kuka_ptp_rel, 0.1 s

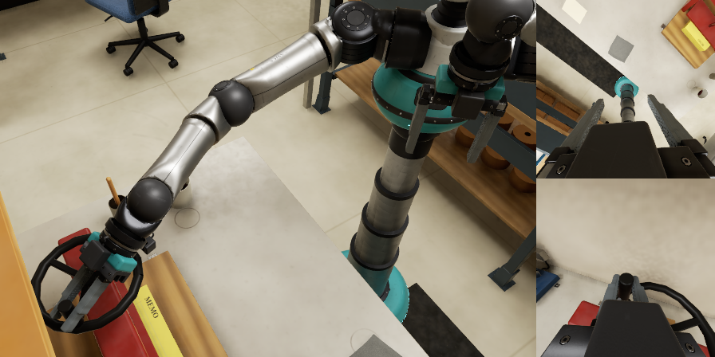R joints 67 50 -52 49 -145 41 -144, 649 -544 1278, 75 -43 -50, -50 -87 0, 21. L joints 129 15 -90 86 127 -102 74, 339 -13 1471, 0 0 -100, 0 -100 0, 80. Torso joints 505. Camera 879 -161 1988, -63 -14 -77, -22 97 0

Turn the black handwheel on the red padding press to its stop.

R: PTP_REL {A1 1.75, A2 -1.41, A3 0.01, A4 -5.68, A5 1.74, A6 -2.06, A7 -3.43}
R: GRIP(18.5)
L: PTP_REL {A1 0.04, A2 0.01, A3 0.03, A4 0.10, A5 0.04, A6 0.02, A7 0.09}
